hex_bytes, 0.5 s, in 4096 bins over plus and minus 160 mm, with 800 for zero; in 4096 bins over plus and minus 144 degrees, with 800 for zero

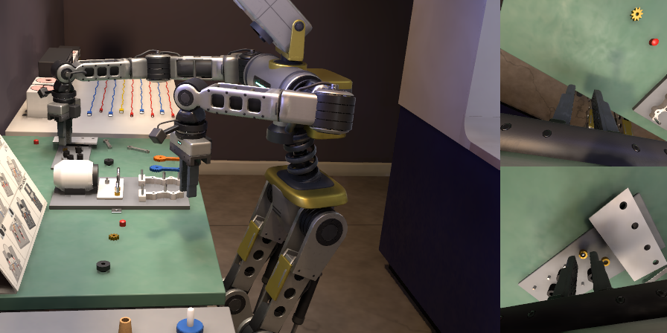R -514 605 1856, 0 100 0, 27 0 96, 20. L -98 515 1303, 0 100 0, -48 0 88, 26. Base. Camera 1547, 2 33 94, 100 -7 0

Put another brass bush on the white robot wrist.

8077F6914800800800D10800800800800800800C34800800800
